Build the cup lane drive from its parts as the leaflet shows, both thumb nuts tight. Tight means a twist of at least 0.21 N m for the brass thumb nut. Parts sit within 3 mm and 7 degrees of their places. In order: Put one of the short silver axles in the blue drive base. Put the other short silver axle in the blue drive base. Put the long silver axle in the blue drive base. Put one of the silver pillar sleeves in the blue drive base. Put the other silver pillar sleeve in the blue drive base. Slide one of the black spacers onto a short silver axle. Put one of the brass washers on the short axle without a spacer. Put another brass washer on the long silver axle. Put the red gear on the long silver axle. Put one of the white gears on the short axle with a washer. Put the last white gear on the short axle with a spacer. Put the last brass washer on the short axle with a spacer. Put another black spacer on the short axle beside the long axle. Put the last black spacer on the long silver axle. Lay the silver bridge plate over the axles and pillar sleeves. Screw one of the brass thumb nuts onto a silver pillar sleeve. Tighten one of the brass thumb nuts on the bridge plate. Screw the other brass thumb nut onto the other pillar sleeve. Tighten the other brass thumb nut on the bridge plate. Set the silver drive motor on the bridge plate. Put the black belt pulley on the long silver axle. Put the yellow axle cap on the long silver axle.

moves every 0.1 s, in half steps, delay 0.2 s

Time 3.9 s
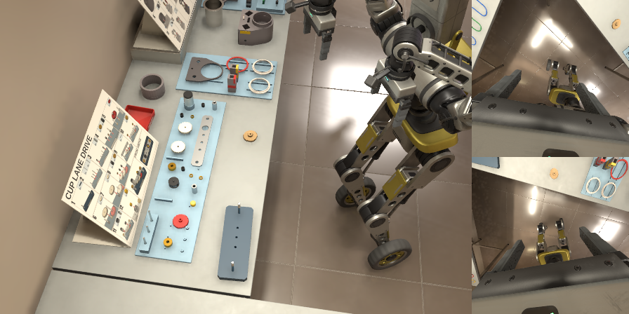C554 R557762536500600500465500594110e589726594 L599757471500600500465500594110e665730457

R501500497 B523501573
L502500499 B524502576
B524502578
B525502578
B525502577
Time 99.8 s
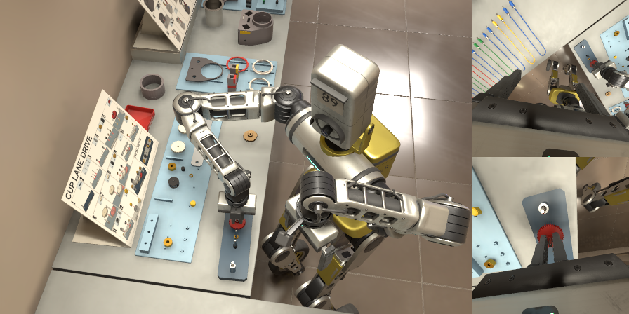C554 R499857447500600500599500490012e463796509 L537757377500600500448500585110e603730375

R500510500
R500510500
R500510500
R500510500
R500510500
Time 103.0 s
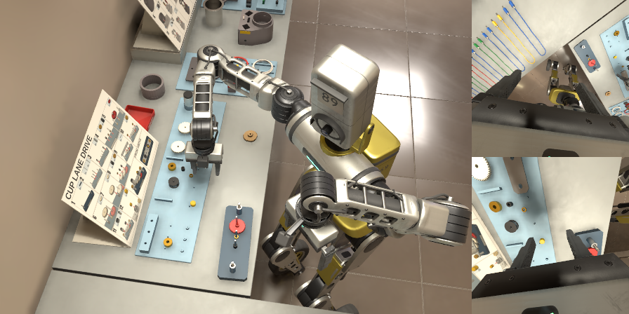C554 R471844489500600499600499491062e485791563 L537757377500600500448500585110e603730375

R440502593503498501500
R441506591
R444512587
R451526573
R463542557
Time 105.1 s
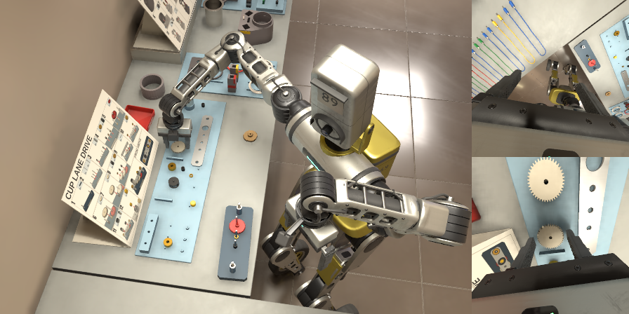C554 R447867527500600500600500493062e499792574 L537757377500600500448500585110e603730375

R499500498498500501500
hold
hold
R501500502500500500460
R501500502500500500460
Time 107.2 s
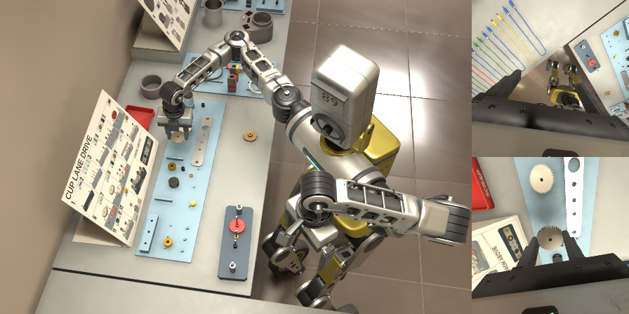C554 R450847522499600500600501493047e501791575 L537757377500600500448500585110e603730375

R549492412
R551500411
R551500411498500501500
R551500411e442500446
R551500411e438496435
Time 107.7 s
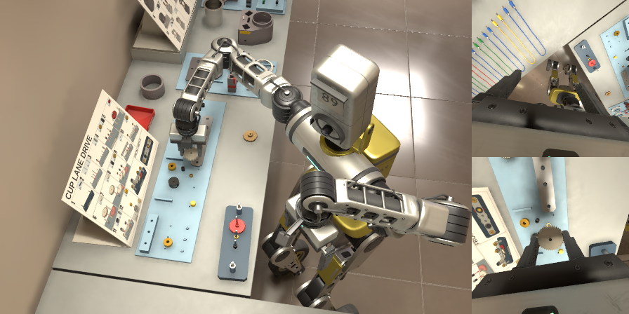C554 R464842499500600500600500492047e490792567 L537757377500600500448500585110e603730375

R551500411500502500500e440498426
R551500411e440500417
R551500411
R551500411
R551500411497502499500
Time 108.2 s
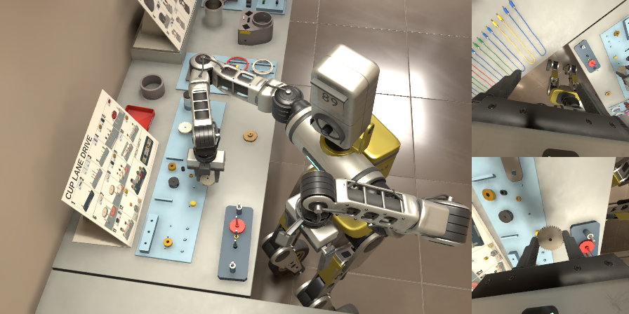C554 R478842474500600501600501492047e473792548 L537757377500600500448500585110e603730375

R551500411
R549500412
R549504416e487494394
R544510425
R533524445
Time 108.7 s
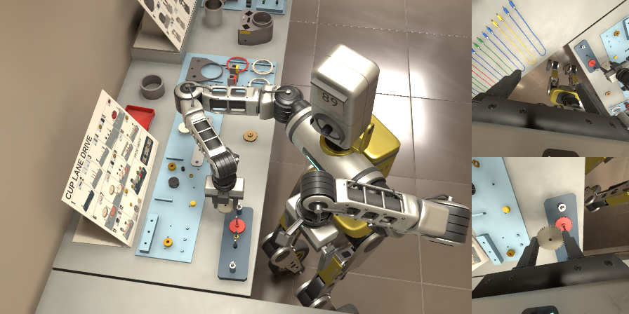C554 R493843447500600500600500491047e463792512 L537757377500600500448500585110e603730375

R520538465
R508540483500502500500
R502532495
R500518500
hold
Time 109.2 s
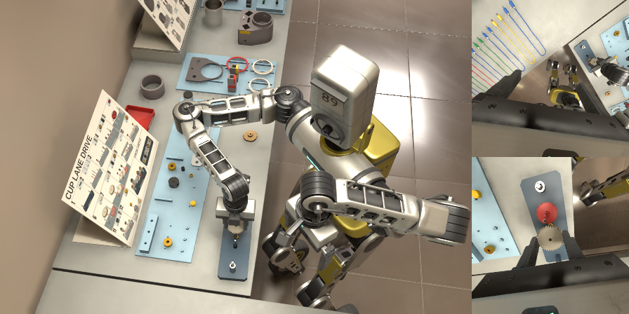C554 R498850438500600500599500490047e464796501 L537757377500600500448500585110e603730375

hold
R500500500
R500504500
R499506503
R499508503
R500508500
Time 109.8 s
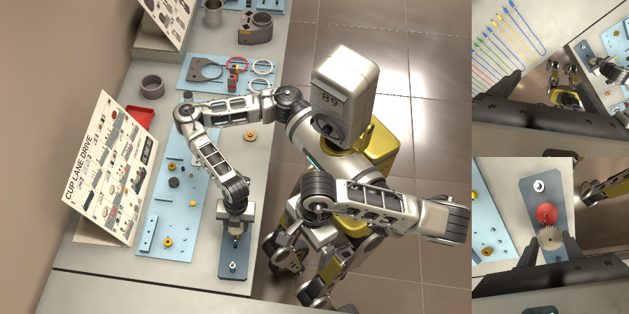C554 R498852438500600500599500490047e464797501 L537757377500600500448500585110e603730375

R500510500
R500510500
R501510502
R503510501
R502510499
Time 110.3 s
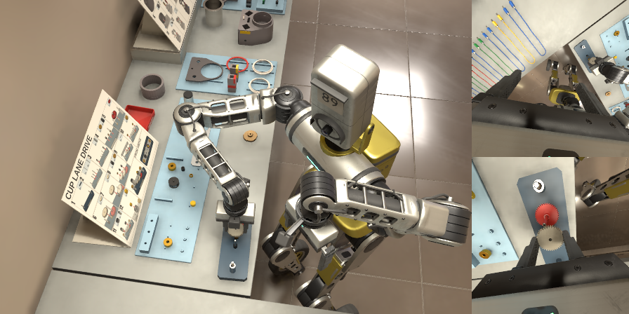C554 R498855438500600500599500490047e464799502 L537757377500600500448500585110e603730375

R500510500
R500510500
R500508500
R500508500
R500510500
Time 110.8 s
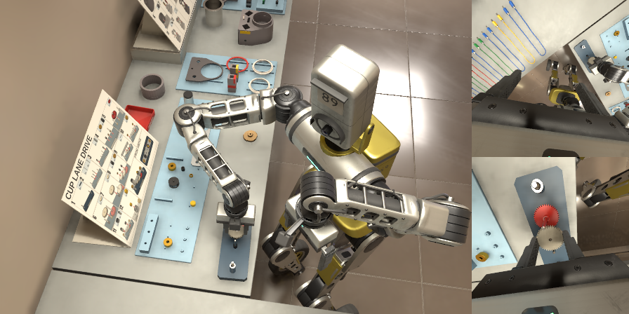C554 R498858438500600500599500490047e464800502 L537757377500600500448500585110e603730375

R500512500
R500510500
R500508500
R500510500
R500510500
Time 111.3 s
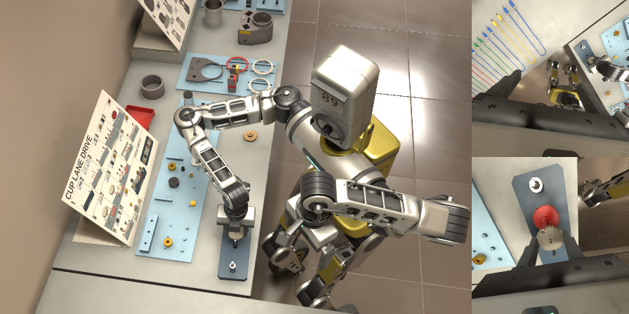C554 R498861438500600500599500490047e464802502 L537757377500600500448500585110e603730375

R500510500
R500510500
R500508500
R500504500
R500502500
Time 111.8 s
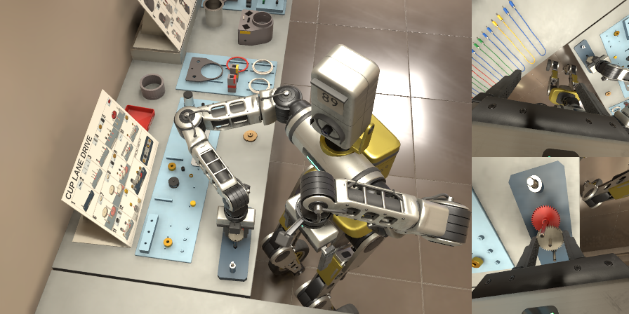C554 R498863438500600500599500490047e464803502 L537757377500600500448500585110e603730375

hold
hold
R500500500499500498511
hold
R500500500500500500500
hold
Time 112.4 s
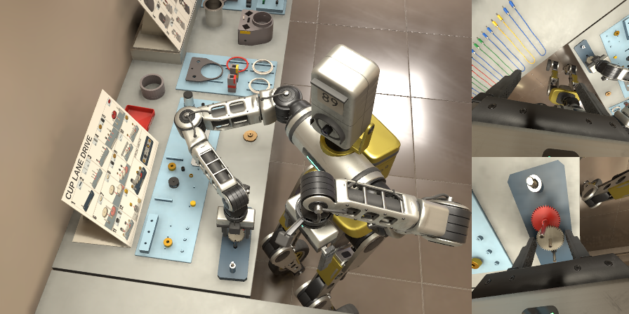C554 R498864438501600500599499490058e464803502 L537757377500600500448500585110e603730375

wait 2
R500478500500500500504
R500454500
R498426505
R494412516
R481432547
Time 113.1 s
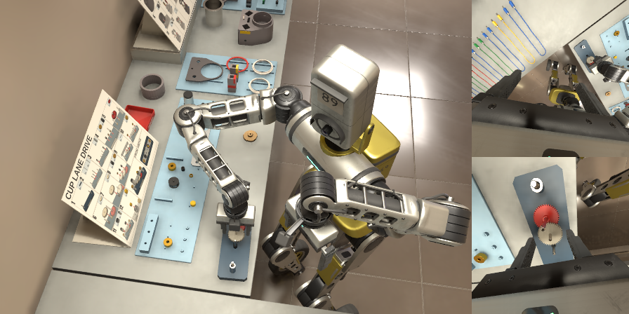C554 R498854439500600500599500490062e464799502 L537757377500600500448500585110e603730375

R466466582500498500500
R457488599
R457498603
R459502602e533494627
R458500601e546490622
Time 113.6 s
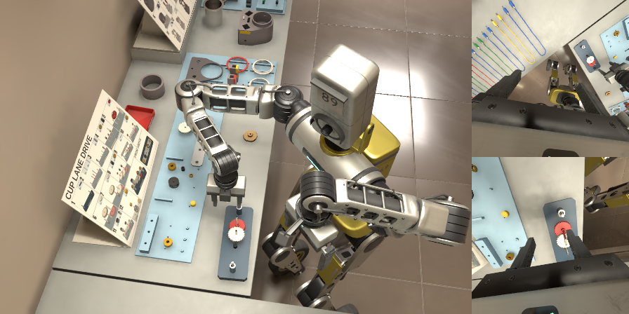C554 R489844460500600499600500491062e465794528 L537757377500600500448500585110e603730375

R458500601
R458502601
R458502601502498499500
R458500601
R456498601
